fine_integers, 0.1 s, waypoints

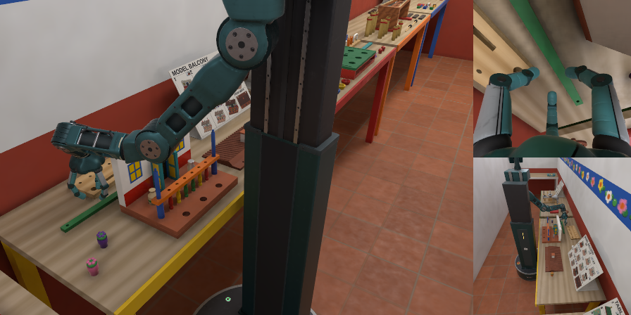R 206 -485 54, 0 0 -100, 83 56 0, 50, tips 0 -33 153, 29 17 153, -29 17 153. Base. Camera 698 449 774, -67 -52 -53, -61 79 0
20643,-48542,5445,-14726,-27749,12,5000,0,-3303,15285,2895,1672,15283,-2896,1672,15259,0,0,0

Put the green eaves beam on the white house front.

20192,-48318,4711,-14827,-27650,-158,4969,0,-3300,15290,2916,1699,15291,-2917,1700,15267,1,0,3
